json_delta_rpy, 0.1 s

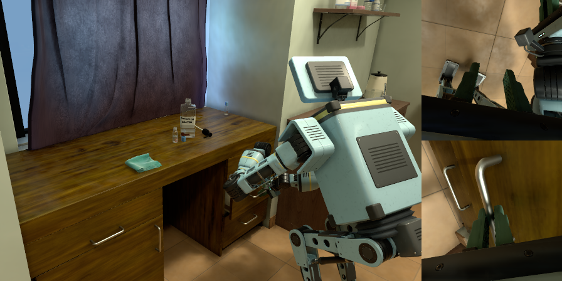R 600 48 397, 67 24 -71, 66 24 71, 10. L 436 144 574, -1 -22 -97, 35 -91 21, 36. Base. Camera -803 1140 1399, 83 -43 -36, -45 -89 4

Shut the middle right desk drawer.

{"right": {"position": {"x": 5.9, "y": 2.0, "z": 0.0}, "grip": 0.00}}
